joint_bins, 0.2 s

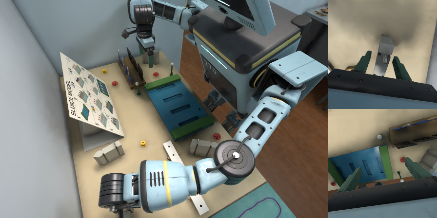R joints 120 59 -75 132 -76 102 -105, 364 -243 236, 2 0 -100, 0 -100 0, 110. L joints 110 27 -90 46 89 -85 -95, 666 297 79, -1 -1 -100, 91 -42 -1, 56. Torso joints 416. Base. Camera 604 441 757, -28 -54 -79, -90 44 1

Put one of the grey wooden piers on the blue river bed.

128 128 128 128 128 128 128 255 128 128 128 128 128 128 128 42 128 128 128 128
